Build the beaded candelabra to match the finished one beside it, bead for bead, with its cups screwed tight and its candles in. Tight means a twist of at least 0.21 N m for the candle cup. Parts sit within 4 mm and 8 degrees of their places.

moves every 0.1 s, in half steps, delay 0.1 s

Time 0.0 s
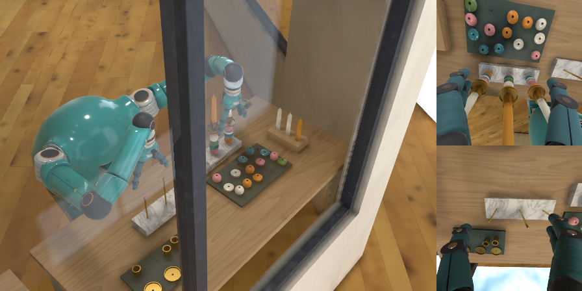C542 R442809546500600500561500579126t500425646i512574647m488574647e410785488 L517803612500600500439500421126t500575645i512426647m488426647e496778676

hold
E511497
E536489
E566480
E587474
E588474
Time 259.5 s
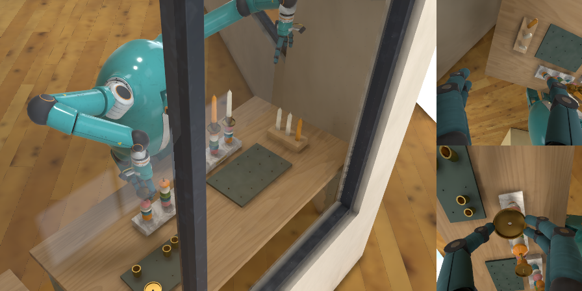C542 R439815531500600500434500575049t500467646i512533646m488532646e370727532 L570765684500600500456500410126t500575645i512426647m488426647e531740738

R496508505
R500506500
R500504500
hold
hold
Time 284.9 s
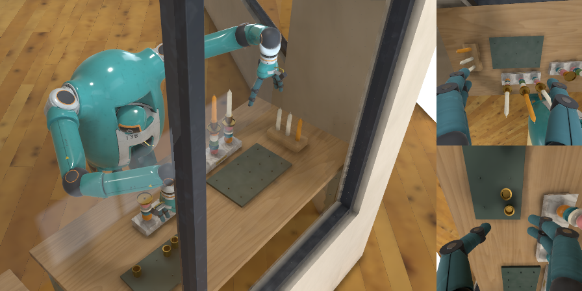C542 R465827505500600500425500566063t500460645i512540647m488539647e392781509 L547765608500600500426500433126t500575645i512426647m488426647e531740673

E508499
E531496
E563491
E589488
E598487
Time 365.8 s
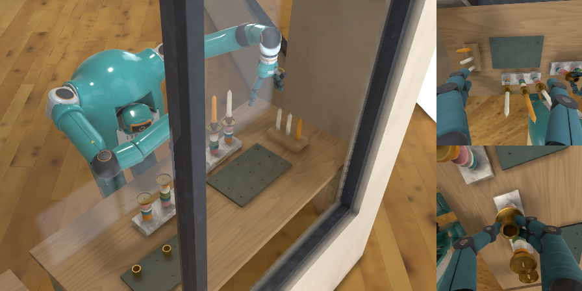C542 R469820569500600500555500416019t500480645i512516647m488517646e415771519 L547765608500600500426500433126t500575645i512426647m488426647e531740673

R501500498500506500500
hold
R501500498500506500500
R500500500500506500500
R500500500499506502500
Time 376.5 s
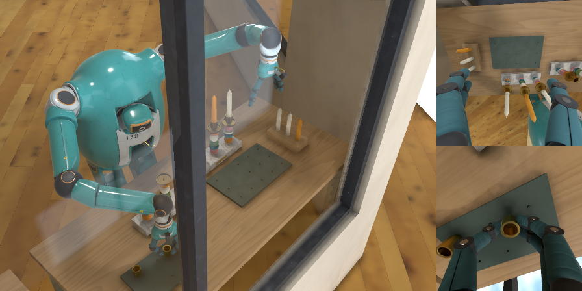C542 R459852496500600500592500538022t500480646i512520647m488519647e386781507 L547765608500600500426500433126t500575645i512426647m488426647e531740673

Ri500492498
R500496500
R500492500
R502486501t500508497
R502480501
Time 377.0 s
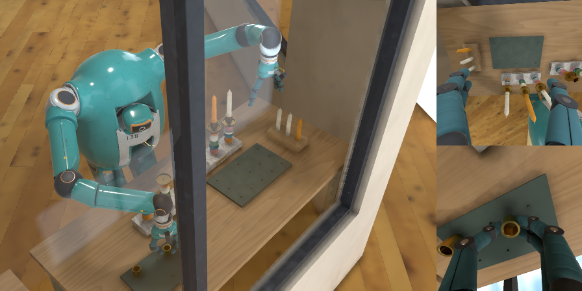C542 R459851496500600500592500538022t500480646i512520647m488519646e385781506 L547765608500600500426500433126t500575645i512426647m488426647e531740673

R500470500t500509497
R500462500i500491497m500494498
R500456500t500510497m500493498
R499454502
R499454502500494500500
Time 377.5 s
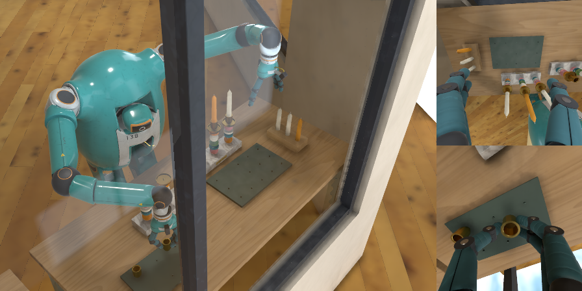C542 R459841496500600499592500538021t500481646i512520647m488519646e385777505 L547765608500600500426500433126t500575645i512426647m488426647e531740673

R498458504500488500500
R498468508501482503500
R497474510501476503500
R496478512500470500500
R495480511500468500500
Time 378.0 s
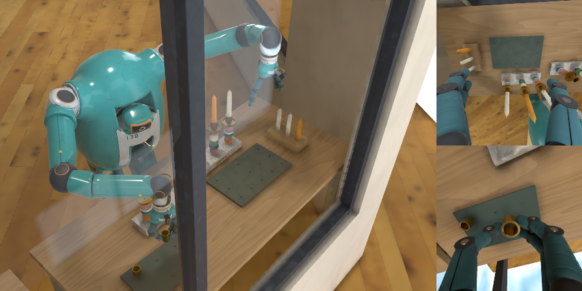C542 R458832498500600500585500553021t500481646i512520647m488518646e384772504 L547765608500600500426500433126t500575645i512426647m488426647e531740673

R494482513500466500500
R496482513500466500500
R496482513500468500500e495484497
R496482513502466501500
R494482513502466501500
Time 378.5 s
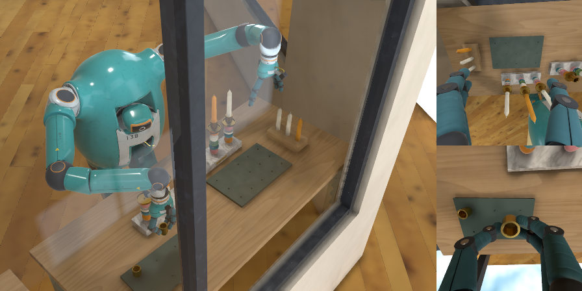C542 R457827501500600499564500577021t500481646i512520647m488518646e382769504 L547765608500600500426500433126t500575645i512426647m488426647e531740673

R494482513500468500500
R496482513500468500500
R496482513500468500500
R496482513500466500500
R496482512500466500500
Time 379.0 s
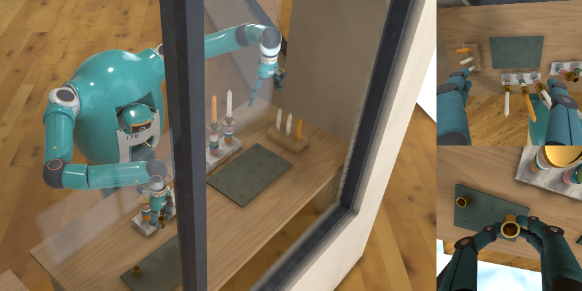C542 R455822505500600500537500593021t500481646i512520647m488518646e381766503 L547765608500600500426500433126t500575645i512426647m488426647e531740673

R496482513502466501500
R494482513502468501500
R494484513500468500500
R496482513500466500500
R496482513500466500500
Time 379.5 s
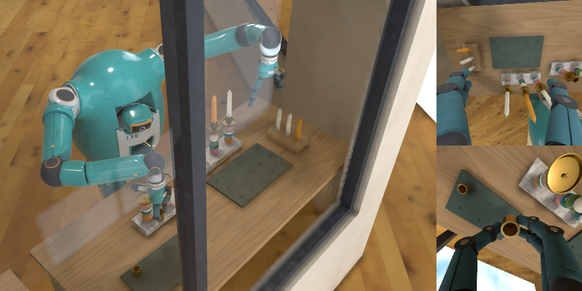C542 R454817508500600500505500600021t500481646i512520647m488518646e380764503 L547765608500600500426500433126t500575645i512426647m488426647e531740673

R495484511500468500500
R493484514500468500500
R491486518500468500500e494486499
R488490521500466500500
R486492524502466501500
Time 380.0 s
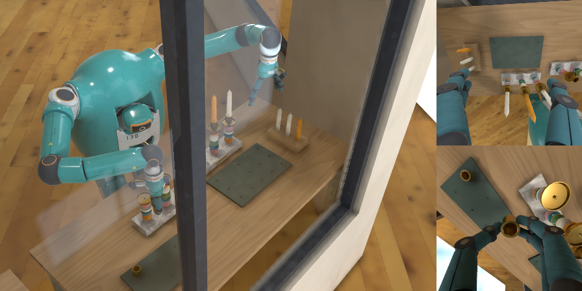C542 R452813512500600500474500596021t500481646i512520647m488518646e378762503 L547765608500600500426500433126t500575645i512426647m488426647e531740673

R485496526502468501500
R486498529500468500500
R484498528500468500500
R482496527500466500500
R482494527500466500500
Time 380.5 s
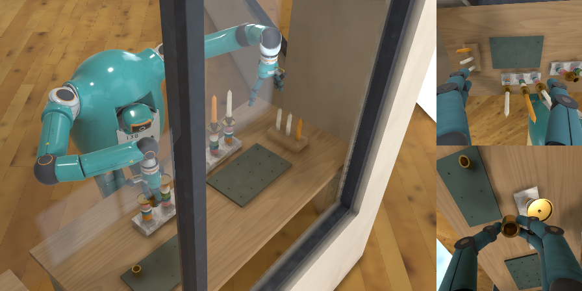C542 R448812520500600500445500583021t500481646i512520647m488518646e376761502 L547765608500600500426500433126t500575645i512426647m488426647e531740673

R484494528502468501500
R482496527502468501500
R482496527500466500500
R482496527500466500500
R482498527500468500500
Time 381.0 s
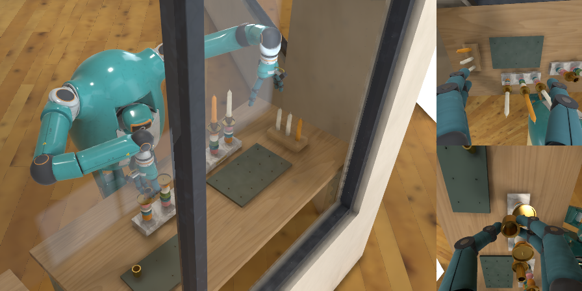C542 R443811527500600500421500561021t500481646i512520647m488518646e373761502 L547765608500600500426500433126t500575645i512426647m488426647e531740673

R483502525500470500500
R485504522502474501500
R489506517502480501500
R492508512500486500500
R497508505
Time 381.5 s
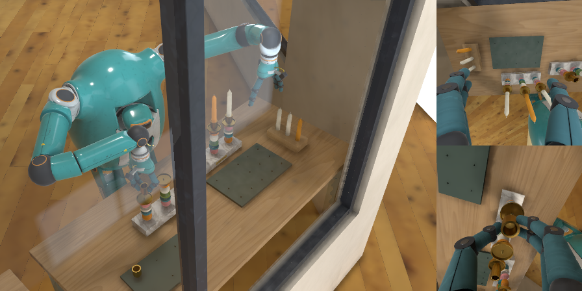C542 R439812533500600501409500541021t500481646i512520647m488518646e372761502 L547765608500600500426500433126t500575645i512426647m488426647e531740673

R500508500
hold
hold
hold
R499500502
R499502502
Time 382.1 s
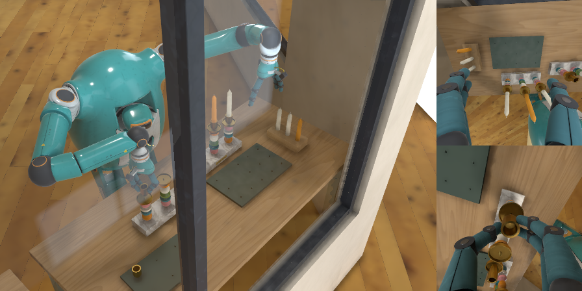C542 R439813534500600500408500539021t500481646i512520647m488518646e371762502 L547765608500600500426500433126t500575645i512426647m488426647e531740673

R498504499
R498504499
R498504499
R498504499
R498504499
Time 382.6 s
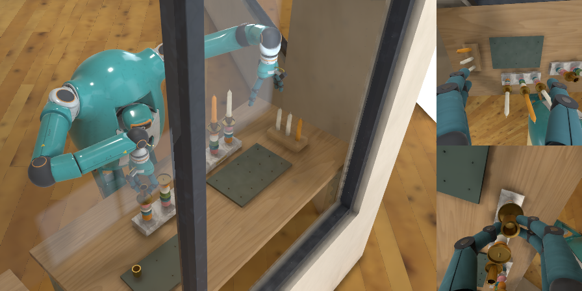C542 R438814533500600500408500539021t500481646i512520647m488518646e371763502 L547765608500600500426500433126t500575645i512426647m488426647e531740673

R498506499
R498506499
hold
R500502500
R500504500
